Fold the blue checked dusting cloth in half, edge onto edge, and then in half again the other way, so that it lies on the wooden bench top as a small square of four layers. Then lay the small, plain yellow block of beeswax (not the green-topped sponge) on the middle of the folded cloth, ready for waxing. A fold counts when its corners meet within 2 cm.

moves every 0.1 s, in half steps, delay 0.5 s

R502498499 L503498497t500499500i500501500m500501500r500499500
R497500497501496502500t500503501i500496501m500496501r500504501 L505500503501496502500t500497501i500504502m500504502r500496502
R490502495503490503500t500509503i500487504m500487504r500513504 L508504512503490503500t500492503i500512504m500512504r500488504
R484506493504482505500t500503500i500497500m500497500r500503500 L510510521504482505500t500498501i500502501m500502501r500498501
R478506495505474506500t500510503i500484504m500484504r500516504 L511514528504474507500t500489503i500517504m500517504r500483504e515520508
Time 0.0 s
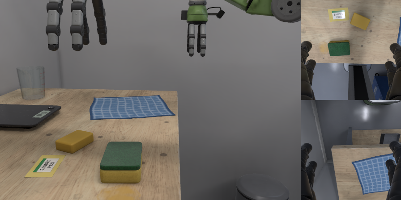C515 R540517488500600500491500400126t518426647i518574647m482574647r482426647e600481448 L469503371500600500508500600126t518574647i518426647m482426647r482574647e541466355

R471510493506470508500t500497498i500504498m500504498r500496498e494510502 L514520535504470507500t500502498i500496497m500496497r500504497e520522512
R465510490506466508500t500501499i500501498m500501498r500499498e496500498 L515520540505466509500t500500498i500499497m500499497r500501497e520528514
R464510489508464509500 L515520542508464509500t500502497i500494496m500494496r500506496
R462510490508464509500t500504499i500500498m500500498r500500498 L516522544508464509500t500497499i500500498m500500498r500500498
R461510491506464508500t500505499i500498499m500498499r500502499 L516522544506464508500t500495499i500504499m500504499r500496499
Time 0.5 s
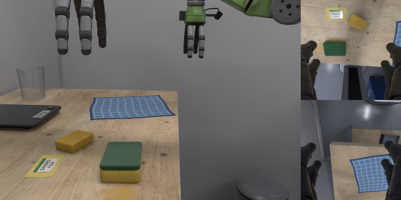C515 R536518488497600502503502400117t518432648i518566649m482566649r482434649e598484448 L471505376497600502496498600118t518568649i518434649m482434649r482566649e543470357

R460512490505462506500t500505499i500496499m500496499r500504499 L515522545505464503500t500494500i500505500m500505500r500495500
R460512490505462503500t500504500i500496500m500496500r500504500 L515522545506462500500i500505500m500505500r500495500
R458512491506462500500t500503500i500495500m500495500r500505500 L515522545507462499500t500497500i500506500m500506500r500494500
R457510490506464500500t500508500i500495500m500495500r500505500 L516520544508462501500t500493500
R458508488505464503500t500509500i500495500m500495500r500505500 L518520543508464501500t500491500i500506500m500506500r500494500
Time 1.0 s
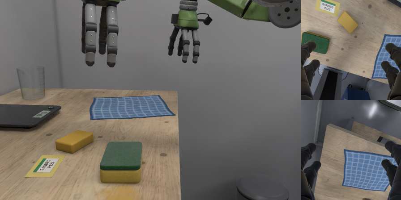C515 R526521486489599506534509407113t518436647i518565647m482565647r482435647e596486448 L474511387488599505465491593114t518565647i518435647m482435647r482565647e549479361

R461510488504462502500t500508500i500491500m500491500r500509500 L518520543509464498500t500491500i500505500m500505500r500495500
R462510490504462499500t500506500i500494500m500494500r500506500 L516520544507464496500t500493500i500506500m500506500r500494500
R461510491504462499500t500505500i500491500m500491500r500509500 L513520546506462495500t500495500i500506500m500506500r500494500
R461510494503464497500t500505500e461510510 L512522545505462496500t500495500i500506500m500506500r500494500e496498514
R459512493503464497500t500505500i500495500m500495500r500505500 L513520546503462495500t500495500i500506500m500506500r500494500
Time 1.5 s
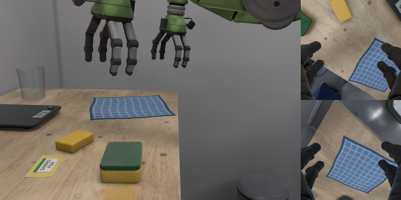C515 R514525483486599506564513424097t518445647i518558647m482558647r482442647e589487450 L477517399486599506436486575096t518555647i518443646m482443646r482557646e551485366

R458512491503462497500t500506500i500494500m500494500r500506500 L515520545505462493500t500494500i500506500m500506500r500494500
R460510490503462497500t500506500i500495500m500495500r500505500 L515518545505464493500t500494500i500510500m500510500r500490500
R462512490502464496500t500506500i500494500m500494500r500506500 L515522542503464495500t500494500i500506500m500506500r500494500
R461512491502464493500i500495500m500495500r500505500 L517522541500462494500t500495500i500505500m500505500r500495500
R458510491501464492500t500505500i500494500m500494500r500506500 L517520538499462493500t500496500i500505500m500505500r500495500
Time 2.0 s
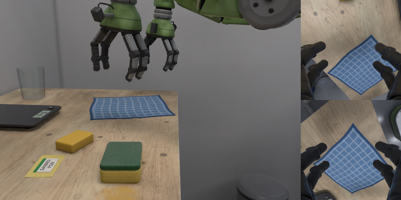C515 R504528482487599504584513448079t518453647i518548647m482548647r482452647e582487451 L480522410487599506415486551080t518547647i518450646m482450646r482550646e552486370

R458510491499464493500t500505500i500490500m500490500r500510500 L517520541498464491500t500495500i500505500m500505500r500495500
R458508491499462493500t500505500i500495500m500495500r500505500 L514520544498464491500t500495500i500505500m500505500r500495500
R464508491499466493500t500505500i500495500m500495500r500505500 L513518539498466491500t500495500i500505500m500505500r500495500
R472506492500472494500t500505500i500495500m500495500r500505500 L512514532499472493500t500495500i500505500m500505500r500495500
R481504493499480496500t500505500 L510510523499478496500t500495500i500505500m500505500r500495500
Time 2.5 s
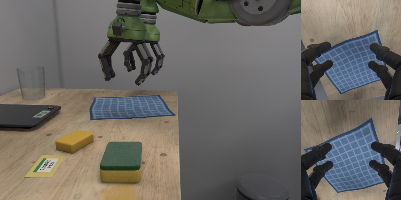C515 R492532480493600502598507483063t518461647i518540647m482540647r482460646e568482454 L485529424493600504402492516062t518538647i518460646m482460646r482540646e551484378

R486500493500486497500t500504500i500495500m500495500r500505500 L507506515499484498500t500496500i500505500m500505500r500495500
R493498495500490500500t500505499i500493499m500493499r500507499 L506502508500492500500i500505500m500505500r500495500
Rt500514496i500480494m500480494r500520494 Lt500493498i500509498m500509498r500491498
Rt500504499i500495499m500495499r500505499 Lt500485496i500520495m500520495r500480495
Rt500497501i500503501m500503501r500497501 Lt500498500i500504500m500504500r500496500
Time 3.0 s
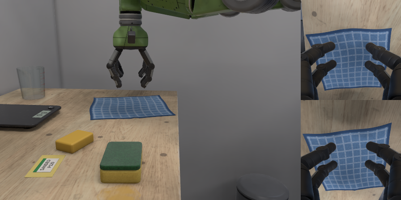C515 R483535478500600500599500510046t518469647i518532647m482532647r482468647e557476456 L487534434499600500401499489047t518530647i518467646m482467646r482533646e548477386

Ri500510503m500510503r500490503 Lt500505502i500495502m500495502r500505502
hold
Lt500505501
R503498495 L505496493
hold
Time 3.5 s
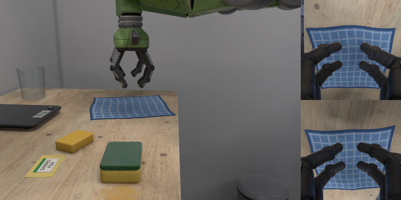C515 R481535478500600499599500515028t518477645i518521645m482521645r482479645e556475456 L488534435500600500401500485020t518518644i518482644m482482644r482518644e548476387

hold
hold
Re496494501 Le494492502
R503502497 L503504497
R503514497e496514501 L503514497e496510501
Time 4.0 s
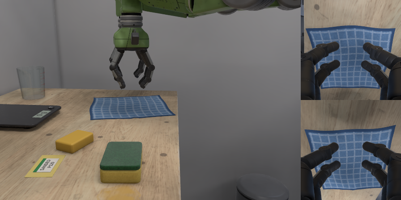C515 R481535478500600499599500515039t518472647i518528646m482528646r482472646e556476456 L488534435500600500401499485039t518528647i518472647m482472647r482528647e548477386

R504526499e496528501 L505526496e496526501
R502524499e494528502 L503524497e497524500
R502510499 L502512499e497508500
Le497498500
hold
hold
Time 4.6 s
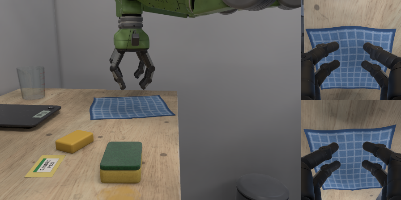C515 R482537477500600499599500515039t518472647i518528646m482528646r482472646e556478456 L488537435500600500401500485039t518528647i518472647m482472647r482528647e548480386

R502512499 L502510496
R498528501 L499526496
R495542504 L499542496
R495548504 L499546498502498499500
R498546501 L502544499
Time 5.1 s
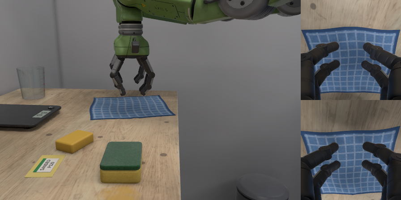C515 R482539478500600499599500515039t518472647i518528646m482528646r482472646e556480456 L488539435500600500401500485039t518528647i518472647m482472647r482528647e548481386

R502536499 L503534497
R503522497 L505524496
R503512495 L503514495
hold
hold
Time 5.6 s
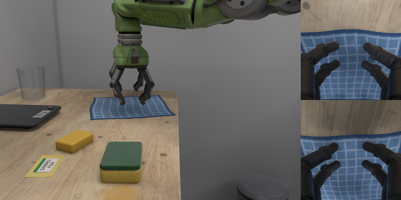C515 R481548479500600499599500515039t518472647i518528646m482528646r482472646e555483456 L487547435500600500401500485040t518528647i518472647m482472647r482528647e547481386

L503498497
hold
L503498497
R503500497 L503500497498500501500
R503502497 L503502497
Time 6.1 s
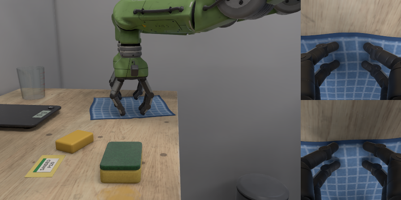C515 R480554478500600499599500515039t518472647i518528646m482528646r482472646e555485456 L487554435500600500401500484040t518528647i518472647m482472647r482528647e547481387

L503502497
R502502499502500499500 L503504495
hold
R503504497i500501501
hold
hold
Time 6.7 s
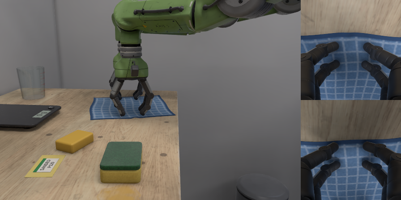C515 R480554478500600500599500515039t518472647i518528646m482528646r482472646e555485456 L487554435500600499401500484040t518528647i518472647m482472647r482528647e547480387

hold
Rt500502500i500498500m500498500r500502500 Lt500497500i500503500m500503500r500497500
Ri500497500m500497500 Lt500497499i500504499m500504499r500496499
Rt500506498i500492498m500492498r500508498 Lt500493498i500509498m500509498r500491498
Rt500509498i500486497m500487497r500513497 Lt500490497i500514496m500514496r500486496
R502502499t500509498i500486497m500487497r500513497 Li500513497m500513497r500487497
Rt500507499m500490498r500510498 L503502497t500493499i500510498m500510498r500490498
R504500499t500506499i500492498m500493498r500508498 Lt500495500i500507499m500507499r500493499
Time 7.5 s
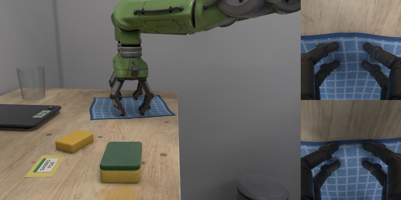C515 R480554478500600500599500515038t518473646i518527646m482527646r482473646e554485456 L487554435500600500401500484036t518526647i518473647m482473647r482526647e547480387

R506502498t500506499i500494499m500494499r500506499 L506500498t500495500i500505499m500505499r500495499
Ri500495499m500495499r500505499 L505502496
Rt500502501i500499501m500499501r500501501 L505502496t500499501i500500501m500500501r500500501
Rt500499502i500502502m500502502r500498502 Lt500501502i500498502m500498502r500502502
R502502499i500503502m500503502r500497502 Lt500502502i500496503m500497503r500503503
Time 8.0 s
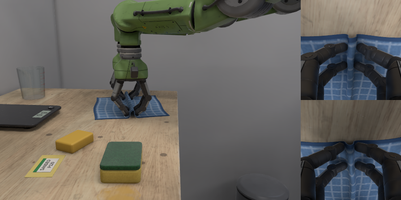C515 R480555478500600500599500515012t518484644i518512643m482512643r482487643e554485456 L487555435500600499401500484010t518514644i518489643m482488643r482511643e547480387

Ri500503502m500503502r500497502 Lm500497502r500503502
hold
Rt500497502i500503502m500503502r500497502 Lt500502501
Li500498501m500497501r500503501
Rt500498502i500502502m500502502r500498502 Lt500501502i500499502m500498502r500501502
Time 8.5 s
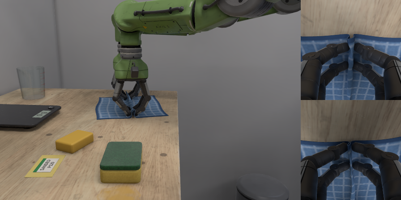C515 R480555478500600500599500515004t518489644i518510644m482510644r482490644e554485456 L487555435500600499401499484006t518511644i518489644m482489644r482510644e547480387

Ri500500501m500500501r500500501 Lt500501501i500500501m500499501r500501501
R503504497t500503499i500494498m500494498r500506498 Lt500498500i500505499m500505499r500495499
Rt500507498i500489496m500489496r500511496 Lt500493497i500511496m500511496r500489496
Rt500507497i500489495m500489495 L502504496m500511496
R503502497i500492497m500492497r500508497 L505502496i500508497
Rt500505498i500491497m500492497r500508497 Lm500509497r500491497
hold
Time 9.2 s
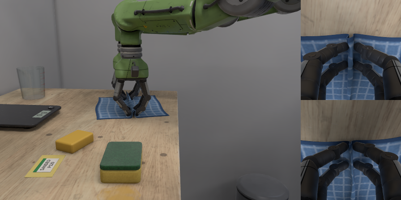C515 R480554478500600500599500515006t518488646i518510645m482511645r482489645e554485456 L487554435500600499401499484006t518511645i518489645m482489645r482511645e547480387

hold
Rt500506498 Lt500495498
R503498497498498501500m500491496 L503496495
R502486499498498504500 L502486493498500504500
R500470497499500508500i500491496r500509497 L499468493499500508500t500494498i500508497
